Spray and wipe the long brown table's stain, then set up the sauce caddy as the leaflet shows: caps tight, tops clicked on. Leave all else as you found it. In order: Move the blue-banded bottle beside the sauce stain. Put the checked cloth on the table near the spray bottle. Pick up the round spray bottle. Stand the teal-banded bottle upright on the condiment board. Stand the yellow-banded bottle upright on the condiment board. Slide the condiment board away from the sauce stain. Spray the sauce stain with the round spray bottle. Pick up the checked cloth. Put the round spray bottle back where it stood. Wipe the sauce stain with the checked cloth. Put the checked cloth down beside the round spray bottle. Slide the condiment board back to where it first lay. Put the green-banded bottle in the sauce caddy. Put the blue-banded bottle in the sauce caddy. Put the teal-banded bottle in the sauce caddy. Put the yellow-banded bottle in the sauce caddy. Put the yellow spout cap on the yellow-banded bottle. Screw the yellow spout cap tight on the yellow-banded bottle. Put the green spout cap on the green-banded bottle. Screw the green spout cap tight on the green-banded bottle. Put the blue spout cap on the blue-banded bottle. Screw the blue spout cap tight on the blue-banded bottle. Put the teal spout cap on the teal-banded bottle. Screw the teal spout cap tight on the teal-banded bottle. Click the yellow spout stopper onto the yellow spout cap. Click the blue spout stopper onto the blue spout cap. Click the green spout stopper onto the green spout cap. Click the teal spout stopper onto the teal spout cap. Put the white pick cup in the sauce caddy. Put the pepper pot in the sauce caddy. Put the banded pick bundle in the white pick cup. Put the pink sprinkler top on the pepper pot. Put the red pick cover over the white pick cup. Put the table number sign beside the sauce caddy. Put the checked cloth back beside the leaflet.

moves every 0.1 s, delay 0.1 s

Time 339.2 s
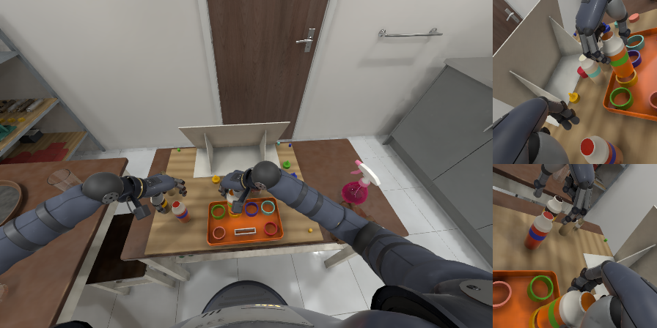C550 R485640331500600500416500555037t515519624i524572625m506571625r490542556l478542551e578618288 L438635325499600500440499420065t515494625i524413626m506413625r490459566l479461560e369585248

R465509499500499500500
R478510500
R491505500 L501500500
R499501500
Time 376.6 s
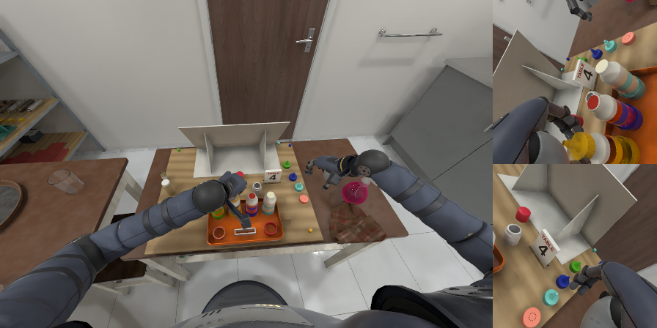C550 R564637348500600500453500588060t515509624i524584626m507584625r490540566l479539559e624593263 L488638332481596519439504421028t515477625i524433625m506434625r490457556l478458551e408612278

hold
Lt502487497i499507498m500505498
Lt501495499i500503499m500502499
Lt500501500i500499500m500499500
Lt500502500i500498500m500498500
Lt500503500i500497500m500497500
Lt500504500i500496500m500496500
Lt500509500i500490500m500488500r500501502l501502502
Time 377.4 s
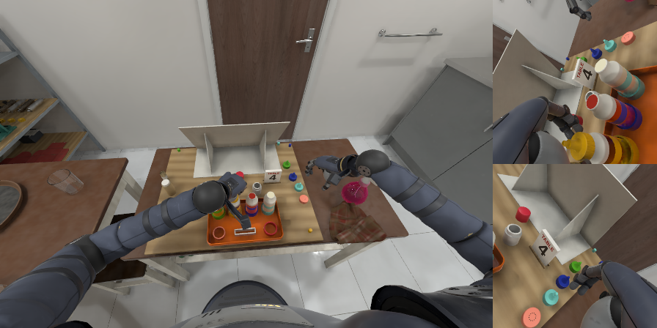C550 R564637348500600500453500588060t515509624i524584626m507584625r490540566l479539559e624593263 L488638332481596519439504421034t516480625i524430625m506431625r490457556l478458551e408612278

L500499500t500506500m500490500r500502506l500502505
Lr500501504l500501504
Lr500503504l500501503
Lr500502504l500500502
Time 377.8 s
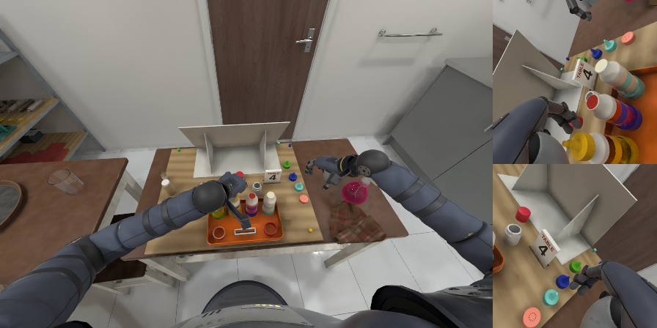C550 R564637348500600500453500588060t515509624i524584626m507584625r490540566l479539559e624593263 L488638332481596519439504421051t515486625i524420625m506421625r490459561l478460555e408612278

L500500500
L500498500i500499500m500499500l501500502
L498485500499499498500r500499502l501501502
L495471500498498495500t500503500i500497500m500497500l501500502
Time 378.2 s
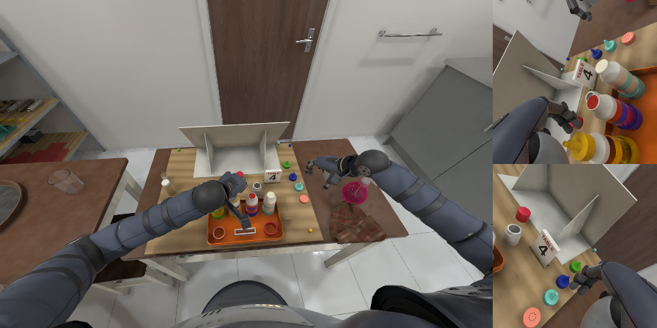C550 R564637348500600500453500588060t515509624i524584626m507584625r490540566l479539559e624593263 L488637332482597519439504421052t515487625i524420625m507420625r490461564l479461558e408612278

L488476500496495488500m500497500
L481491499494492481500i500497500m500497500
L477504499493490477500t500504500i500497500m500496500
L477510499493490476500m500497500e468500461
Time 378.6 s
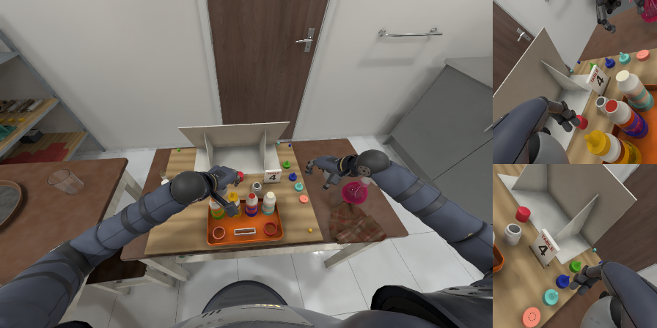C550 R564637348500600500453500588060t515509624i524584626m507584625r490540566l479539559e624593263 L483630332501599512447510416057t515489625i524417625m507417625r490460566l479461559e402611274

L477512499493490477500t500505500i500495500m500495500
L477513498493490477500i500497500m500497500
L478514498493490476500t500505500i500495500m500495500
L478514498493490476500m500497500
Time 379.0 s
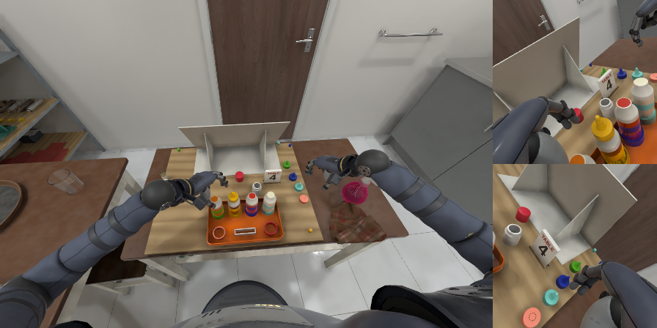C550 R564637348500600500453500588060t515509624i524584626m507584625r490540566l479539559e624593263 L474634331534594504465516408067t515494625i524412625m507412625r490460566l479461559e390610258

L477514498493490477500t500505500i500495500m500495500
L478514498493490477500
L479515498493491476500t500505500i500495500m500495500
L479514498493491477500
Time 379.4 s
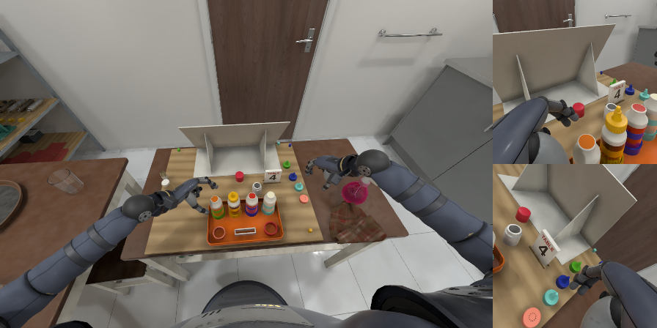C550 R564637348500600500453500588060t515509624i524584626m507584625r490540566l479539559e624593263 L466640330564577502485515402078t515500625i524407625m507406625r490460566l479461559e382606244

L481512498494491480500t500505500i500495500m500495500
L484511498495492483500e492490492
L486511499495493484500t500503500e503505486
L485512498494493482500t500503500i499497500m500497500e519524473
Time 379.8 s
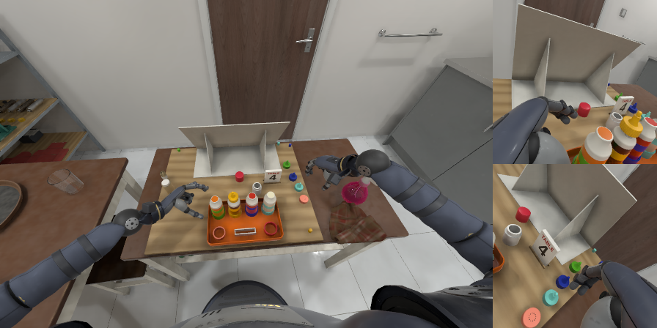C550 R564637348500600500453500588060t515509624i524584626m507584625r490540566l479539559e624593263 L459644329583556505500509400089t515505625i524401625m507401625r490460566l479461559e377601239

L483513497494492479500
L487509497496493484500i500498500
hold
L500500500
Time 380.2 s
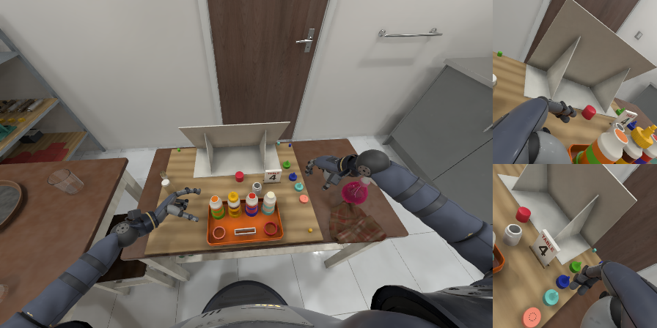C550 R564637348500600500453500588060t515509624i524584626m507584625r490540566l479539559e624593263 L454648329593535511511500401094t515508624i524398625m507399625r490460566l479461559e387611227

hold
hold
Lt500501500
Lt500502500i499499500m499498500r500503508l500500502
